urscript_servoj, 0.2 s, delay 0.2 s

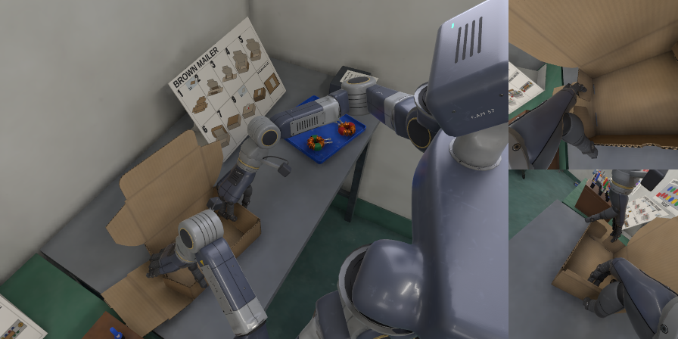R joints 37 66 -89 91 80 -54 -23, 478 -18 50, 2 4 -100, 31 95 4, 27, tips 15 26 124, 24 68 125, 7 68 126, -10 39 64, -22 39 59. L joints 34 37 -51 101 15 -102 31, 490 193 56, -21 2 -98, -97 -16 20, 96, tips -7 -1 122, 22 -130 106, 4 -130 108, -12 -130 104, -31 -125 84. Torso joints 559. Base. Camera 105 477 922, 35 -56 -75, -88 -47 -6
servoj([0.6372, 1.1490, -1.5460, 1.5802, 1.3876, -0.9466, -0.3994]) # right
rq_move(184) # right
set_thumb([0.015, 0.026, 0.124]) # right
set_index([0.024, 0.068, 0.125]) # right
set_middle([0.007, 0.068, 0.126]) # right
set_ring([-0.010, 0.039, 0.064]) # right
set_little([-0.022, 0.039, 0.059]) # right
servoj([0.5971, 0.6409, -0.8963, 1.7663, 0.2636, -1.7827, 0.5459]) # left
rq_move(0) # left
set_thumb([-0.007, -0.001, 0.122]) # left
set_index([0.022, -0.130, 0.106]) # left
set_middle([0.004, -0.130, 0.108]) # left
set_ring([-0.012, -0.130, 0.104]) # left
set_little([-0.031, -0.125, 0.084]) # left
set_torso([0.559])
set_base([0.000, 0.000, 0.0000])

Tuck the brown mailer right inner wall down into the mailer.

servoj([0.6393, 1.1326, -1.5560, 1.5626, 1.3966, -0.9469, -0.4172]) # right
rq_move(199) # right
set_thumb([0.015, 0.032, 0.124]) # right
set_index([0.024, 0.069, 0.125]) # right
set_middle([0.007, 0.067, 0.125]) # right
set_ring([-0.010, 0.040, 0.067]) # right
set_little([-0.021, 0.039, 0.059]) # right
servoj([0.5951, 0.6430, -0.8945, 1.7625, 0.2606, -1.7818, 0.5512]) # left
set_thumb([-0.006, -0.008, 0.124]) # left
set_index([0.016, -0.131, 0.105]) # left
set_middle([0.007, -0.125, 0.111]) # left
set_ring([-0.012, -0.130, 0.105]) # left
set_torso([0.558])
set_base([0.000, 0.000, -0.0003])
